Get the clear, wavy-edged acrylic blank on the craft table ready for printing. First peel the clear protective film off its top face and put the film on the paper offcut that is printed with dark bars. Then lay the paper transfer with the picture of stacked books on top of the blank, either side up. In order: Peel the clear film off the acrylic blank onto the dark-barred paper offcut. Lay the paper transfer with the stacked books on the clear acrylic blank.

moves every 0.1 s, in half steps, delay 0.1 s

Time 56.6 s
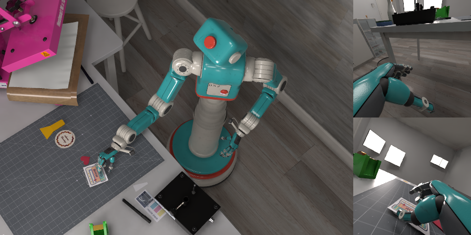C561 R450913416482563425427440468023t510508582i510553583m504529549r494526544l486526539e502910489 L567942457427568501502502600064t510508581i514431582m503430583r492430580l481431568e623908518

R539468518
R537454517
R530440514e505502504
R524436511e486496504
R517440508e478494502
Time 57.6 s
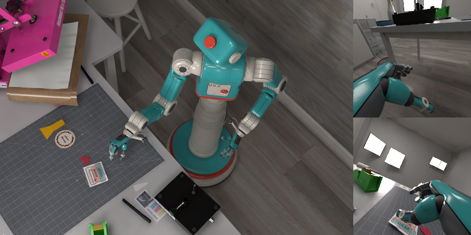C561 R461895421482564425427440468023t510508582i510553583m504529549r494526544l486526539e506912491 L567942457427568501502502600064t510508581i514431582m503430583r492430580l481431568e623908517

hold
hold
hold
hold
hold
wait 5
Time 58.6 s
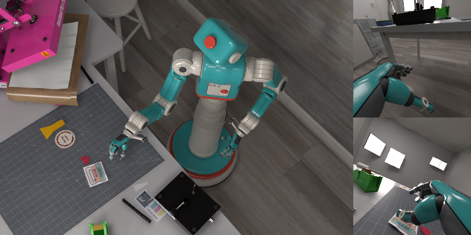C561 R461895421482563425427440468023t510508582i510553583m504529549r494526544l486526539e506912491 L567942457427568501502502600064t510508581i514431582m503430583r492430580l481431568e623908517

hold
hold
hold
hold
hold
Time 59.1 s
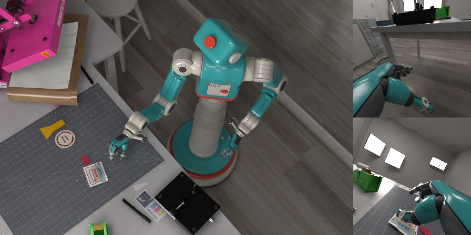C561 R461895421482563425427440468023t510508582i510553583m504529549r494526544l486526539e506912491 L567942457427568501502502600064t510508581i514431582m503430583r492430580l481431568e623908517

done
